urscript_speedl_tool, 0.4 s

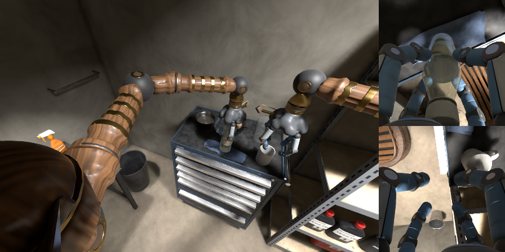R 368 488 440, 0 100 0, 98 0 22, 64, tips 0 -42 179, 42 0 179, 0 42 179, -42 0 179. L 216 581 610, 0 100 0, 99 0 -14, 58, tips 0 38 178, 38 0 178, 0 -39 178, -38 1 178. Camera 1695, 0 66 76, 100 0 0

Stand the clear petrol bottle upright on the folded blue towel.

speedl(in_tool([0.000, 0.000, 0.000, 0.00, 0.00, 0.00]), a=5) # right
rq_move(172) # right
set_thumb([0.000, 0.000, 0.000]) # right
set_index([0.000, 0.000, 0.000]) # right
set_middle([0.000, 0.000, 0.000]) # right
set_ring([0.000, 0.000, 0.000]) # right
speedl(in_tool([0.000, -0.001, 0.035, 0.00, 0.00, 0.00]), a=5) # left
rq_move(199) # left
set_thumb([0.000, 0.000, 0.000]) # left
set_index([0.000, 0.000, 0.000]) # left
set_middle([0.000, 0.000, 0.000]) # left
set_ring([0.000, 0.000, 0.000]) # left
